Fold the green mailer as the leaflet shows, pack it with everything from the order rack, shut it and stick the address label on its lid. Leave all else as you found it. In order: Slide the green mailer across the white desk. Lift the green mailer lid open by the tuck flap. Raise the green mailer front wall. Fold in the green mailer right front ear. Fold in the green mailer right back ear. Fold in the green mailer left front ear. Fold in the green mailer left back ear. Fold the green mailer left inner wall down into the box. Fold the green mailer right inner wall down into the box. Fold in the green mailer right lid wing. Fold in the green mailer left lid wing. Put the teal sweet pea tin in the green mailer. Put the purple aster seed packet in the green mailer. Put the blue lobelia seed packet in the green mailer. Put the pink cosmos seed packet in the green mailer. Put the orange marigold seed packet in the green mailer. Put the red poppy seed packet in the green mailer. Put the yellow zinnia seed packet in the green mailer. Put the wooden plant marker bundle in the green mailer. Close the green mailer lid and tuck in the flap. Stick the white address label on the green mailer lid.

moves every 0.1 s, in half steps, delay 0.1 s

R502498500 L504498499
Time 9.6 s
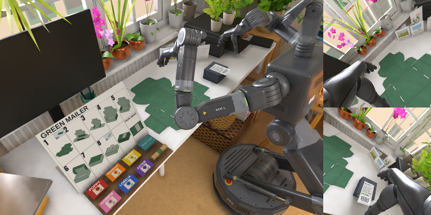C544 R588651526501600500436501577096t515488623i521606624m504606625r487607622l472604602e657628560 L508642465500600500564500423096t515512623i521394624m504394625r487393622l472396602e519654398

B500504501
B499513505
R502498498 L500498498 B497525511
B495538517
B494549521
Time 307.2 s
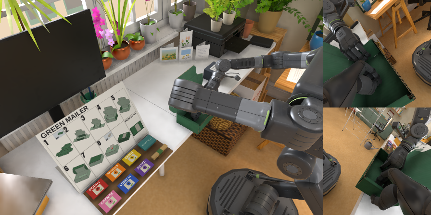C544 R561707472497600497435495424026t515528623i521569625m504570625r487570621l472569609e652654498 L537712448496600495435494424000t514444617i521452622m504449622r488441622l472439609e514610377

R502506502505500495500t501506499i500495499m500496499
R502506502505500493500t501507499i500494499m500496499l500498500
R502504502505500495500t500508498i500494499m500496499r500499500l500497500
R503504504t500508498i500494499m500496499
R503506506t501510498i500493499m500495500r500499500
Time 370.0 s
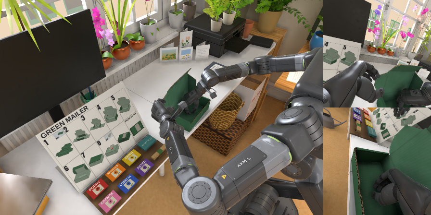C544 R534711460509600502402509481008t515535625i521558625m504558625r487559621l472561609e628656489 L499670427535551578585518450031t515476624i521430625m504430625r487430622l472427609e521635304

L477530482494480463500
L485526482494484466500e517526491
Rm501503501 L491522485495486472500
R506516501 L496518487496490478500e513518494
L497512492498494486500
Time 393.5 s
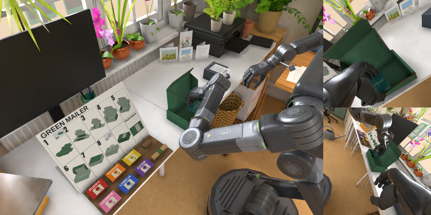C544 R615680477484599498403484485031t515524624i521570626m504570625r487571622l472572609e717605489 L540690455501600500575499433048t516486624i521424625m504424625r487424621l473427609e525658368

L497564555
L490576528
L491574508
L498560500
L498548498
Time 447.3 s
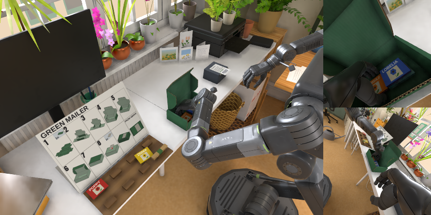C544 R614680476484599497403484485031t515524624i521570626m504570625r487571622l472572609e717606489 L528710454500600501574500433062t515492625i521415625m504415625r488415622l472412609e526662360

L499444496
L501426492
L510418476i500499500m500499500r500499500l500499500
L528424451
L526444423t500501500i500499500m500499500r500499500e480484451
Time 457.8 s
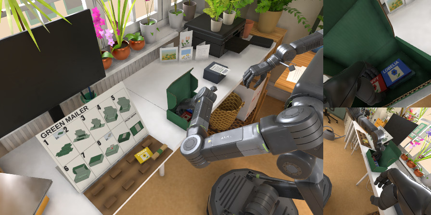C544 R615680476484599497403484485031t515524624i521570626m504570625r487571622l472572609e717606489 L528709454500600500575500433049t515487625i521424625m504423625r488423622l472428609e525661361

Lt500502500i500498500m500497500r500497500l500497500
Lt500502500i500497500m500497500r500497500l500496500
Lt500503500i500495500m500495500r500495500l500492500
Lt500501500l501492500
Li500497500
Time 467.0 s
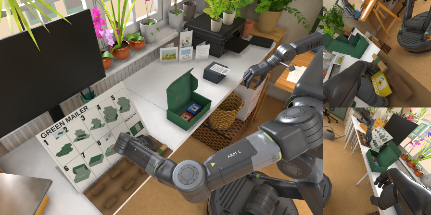C544 R614679476484599498403484485031t515524624i521570626m504570625r487571622l472572609e717605489 L473709391482597516424496435074t515500625i521410625m504411625r487408622l472411609e515640321

Lt500497500i500502500m500500499r500507500l500503500
Lt500490501i500504501m500501500
Lt501483501i500507501m500504501r500503500
Li500508500m500504500r500499500
Lt500485500i500509500r501500500
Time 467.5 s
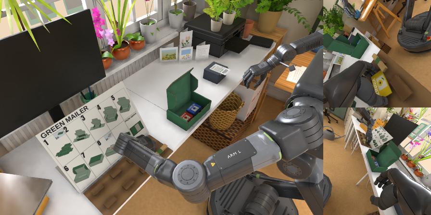C544 R614679476484599498403484485031t515524624i521570626m504570625r487571622l472572609e717605489 L473709391481597516424496435072t515498625i521412626m504411625r487413622l472415609e515640321

hold
hold
L498494502
L498486502
L498476502
L500468500
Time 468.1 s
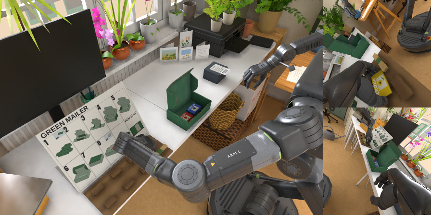C544 R614679476484599498403484485031t515524624i521570626m504570625r487571622l472572609e717606489 L472707392481597516424496435072t515498625i521412625m504411625r488412622l472415609e515640321

L502462502500490500500
L505462505500480500500e501476471
L503474506500482500500
L502486502502490500500
hold
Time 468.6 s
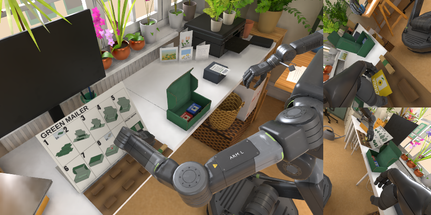C544 R614679476484599498403484485031t515524624i521570626m504570625r487571622l472572609e717606489 L473700392480597514431496428072t515498625i521412625m504411625r488412622l472415609e515635317

L500498500
hold
L505496505500492498500
L516490512497480494500
L525484516496468490500
L528482520496462488500
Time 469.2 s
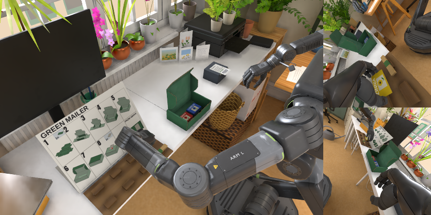C544 R614679476484599498403484485031t515524624i521570626m504570625r487571622l472572609e717606489 L475699393481597512437497422072t515498625i521412625m504411625r488412622l472415609e516634314

L528482520498460488500r499500500
L528482520498462488500
L528482520498462488500
L528484520498462488500t501486501r501502500
L532484521498460488500
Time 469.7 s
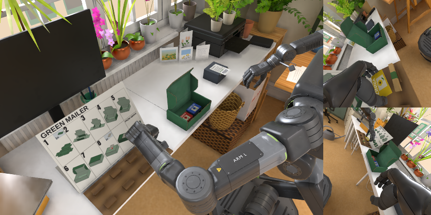C544 R614679476484599498403484485031t515524624i521570626m504570625r487571622l472572609e717606489 L481695398488599504465500406072t515498625i521412625m504411625r487412622l472415609e517632310

L538484522499460492500
L543482525499460494500
L547484527499460496500
L545486525501460494500e501486494
L547488525501460494500
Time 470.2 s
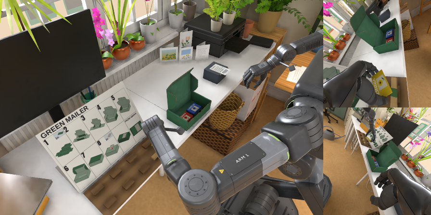C544 R614679476484599498403484485031t515524624i521570626m504570625r487571622l472572609e717606489 L489692402492600500493500400072t515498625i521412625m504411625r488413622l472415609e518630308

L547488527501460494500
L545490529499458494500
L544490531501458494500
L540492532501458496500
L542494532502460498500
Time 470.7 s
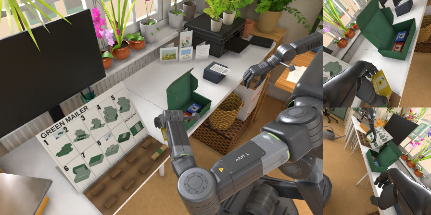C544 R614679476484599498403484485031t515524624i521570626m504570625r487571622l472572609e717605489 L500690408497600499526500404072t515498625i521412625m504411625r488413622l472415609e517630309

L544494531502458498500
L542492532502458498500
L540492534502458498500
L540496536502460498500e488532561
L538496536502460498500
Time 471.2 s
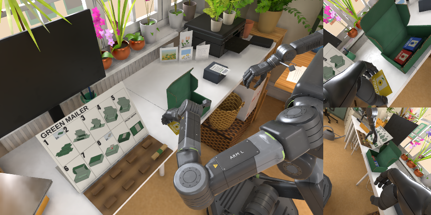C544 R614679476484599498403484485031t515524624i521570626m504570625r487571622l472572609e717605489 L511688417499600500559500420072t515498625i521412625m504411625r488413622l472415609e515638320

L541498542500466498500
L547498553500478498500
L553502564
L554502570500498500500
L556502572e509524594
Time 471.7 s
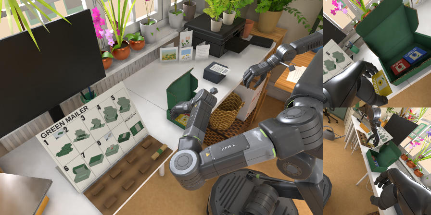C544 R614679476484599498403484485031t515524624i521570626m504570625r487571622l472572609e717606489 L521688427501600501574500433072t515498625i521412625m504411625r488413622l472415609e514645335

L557504574
L543508576
L515518579
L487530571
L471548558
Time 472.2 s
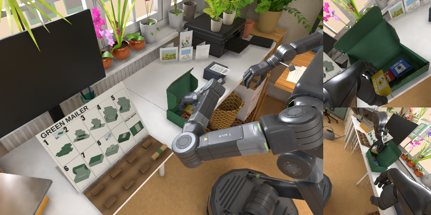C544 R615680476484599497403484485031t515524624i521570626m504570625r487571622l472572609e717605489 L531691447500600500574500433072t515498625i521412625m504411625r488413622l472415609e518651359

L471562535m501504500r499501500e511516518
L480564515
L490558504
L498546498r501502500
L500532498
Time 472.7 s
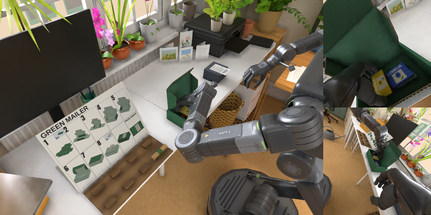C544 R614679476484599498403484485031t515524624i521570626m504570625r487571622l472572609e717606489 L527705454501600500574500433072t515498625i521412625m505411625r487414622l472415609e521655361

hold
hold
Lt501486500r500502500
L498502498
Lt500490500i500507500m500503499r500501500
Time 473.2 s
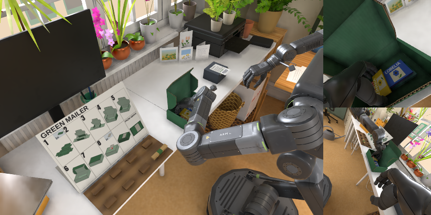C544 R615680476484599498403484485031t515524624i521570626m504570625r487571622l472572609e717606489 L527707454500600501574500433072t515498625i521412625m505411625r488416622l472415609e522656361

Lt500497500i500502500m500501500r500499500
Lt500501500i500499500m500499500r500498500
Li500499500m500498500r500497500l500498500
Lt500501500i500498500m500498500r500497500
Lt500502500i500497500m500497500r500497500l501500500
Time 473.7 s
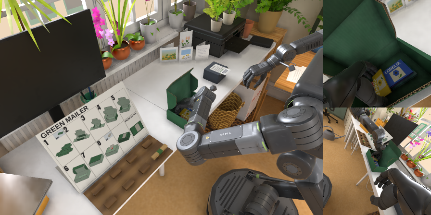C544 R615680476484599497403484485031t515524624i521570626m504570625r487571622l472572609e717606489 L527708454500600501574500433075t515500625i522410625m505410625r488415622l472414609e522656361

L500498498t500503501i500497500m500497500r500497500l500498500
Lt500502500i500495500m500495500r500495500l500497500
Lr500491500l500493498
Lm499498500l500492497
Lt500502499i499497500m499497500r500494500l500492497
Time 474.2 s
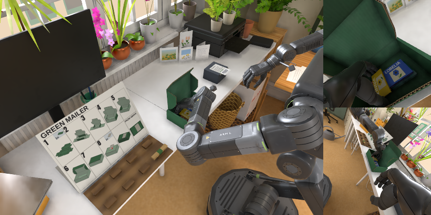C544 R614680476484599497403484485031t515524624i521570626m504570625r487571622l472572609e717606489 L527708454500600500574500433083t515502625i522404625m505404625r488407622l472409609e522656361

L498496498t500503500r500497500
L498490500
L498474500
L500458498t500498500i500503500m500503500r500502500l500503501
L503436491t500496500i500505500m500505500r500504500l500504502e484472501
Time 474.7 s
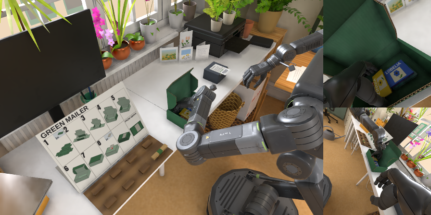C544 R614680476484599497403484485031t515524624i521570626m504570625r487571622l472572609e717606489 L527706454500600500574500433089t515505625i521401625m504401625r488401622l473403606e521656361

L511422480t500494500i500507500m500507500r500507500l500506502
L527428455t500490500i500510500m500511500r500511500l499505501
L537448427t500490499i500512500m500512500r500511500l500507501
L511472407500498500500t500491499i500512500m500512500r500511500l500506500
L477484400500496500500t500490500i500511500m500511500r500511500l500506500e480480406
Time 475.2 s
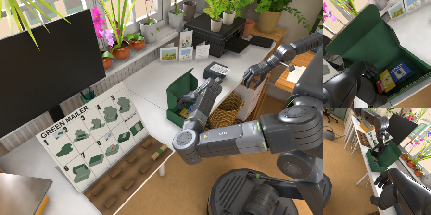C544 R615680477484599497403484485031t515524624i521570626m504570625r487571622l472572609e717606489 L532690444500600501574501433061t515492624i521416625m504416625r488415622l473414609e517651353

L447494401t500490500i500505500m500505500r500505500l500505500
L434498406498498498500t500494500i500505500m500505500r500505500l500506500
L426500409498498498500m500503500r500504500l500505500
L423502413t500497500i500503500m500504500r500504500l500505500
L422508418500498500500t500496500m500502500e508454399
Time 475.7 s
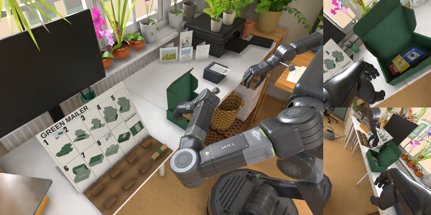C544 R614679476484599497403483485031t515524624i521570626m504570625r487571622l472572609e717606489 L519689422500600500576500435041t515482624i521426625m504426625r488425622l473423609e515643327

L418514422i500503500
L417524425t500499500i500501500r500501500
L421530428t500497500i500502500m500501500
L423532430t499499500i500499500
L430534434
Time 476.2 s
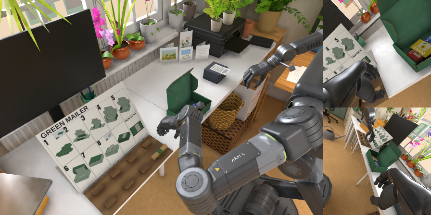C544 R614679476484599498403484485031t515524624i521570626m504570625r487571622l472572609e717605489 L500694404500600500576500435035t515478624i521429625m504428625r488427622l473425609e519634308

L450542454t500501500
L473550474m500499500
L490550491
L498542498
L498526500
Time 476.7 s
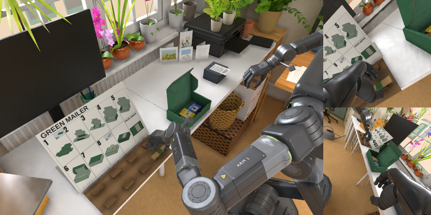C544 R614679476484599498403484485031t515524624i521570626m504570625r487571622l472572609e717606489 L491705396500600500576500435036t515479624i521428625m504428625r488427622l473425609e521635305

L500510502
hold
hold
L502496500t500495500i500505500m500505500r500506500l500505500
L504494501
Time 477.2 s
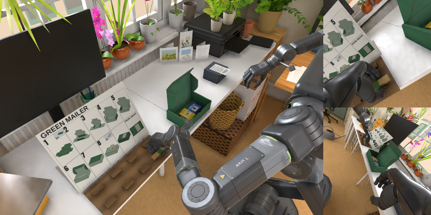C544 R614679476484599498403484485031t515524624i521570626m504570625r487571622l472572609e717605489 L491707396500600500576500435036t515479624i521428625m504428625r488427622l473425609e521636305

Li500505500m500505500r500506500l500505500
L502498502500502500500t500496500i500505500m500505500r500506500l500505500
Lt500496500i500505500m500505500r500506500l500505500
Lt500496500i500506500m500505500r500506500l500505500
Lt500496500i500506500m500505500r500506500l500505500
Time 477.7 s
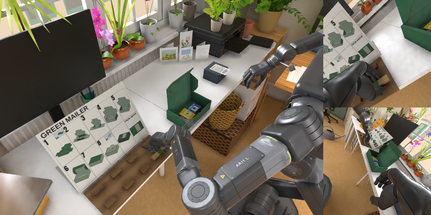C544 R614679476484599498403484485031t515524624i521570626m504570625r487571622l472572609e717606489 L492707396500600500575500434020t515471624i521437626m504437625r488438622l473434609e521635305

Lt500496500i500506500m500505500r500506500l500505500
Lt500501500i500501500m500505500r500506499l500505500
Lm500505500r500500499l500505500
Lt500493498i500505498m500500499r500501499l500505500
Lt500486497i500508498m500500499r500501500
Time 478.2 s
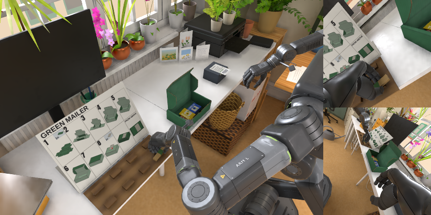C544 R614679476484599498403484485031t515524624i521570626m504570625r487571622l472572609e717606489 L492707396500600500575500434016t516472625i521440626m504443626r488445622l473442609e521635305

Lt501482495i500510497m500501498r500501500
L500488500m500503498r500502499
L500468500r500503499
L505444505
L512430514500498500500t500485495m500503499
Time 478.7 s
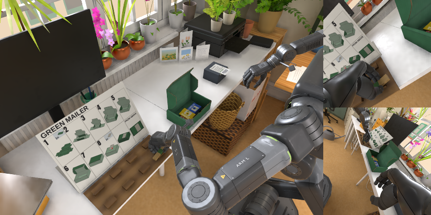C544 R614679476484599498403484485031t515524624i521570626m504570625r487571622l472572609e717606489 L492704396500600500575500434013t516469624i521440626m504442625r487444622l473445609e521634304

L530432532e487486516
L549442553
L568460566
L575474573500502500500
L577482572500504500500
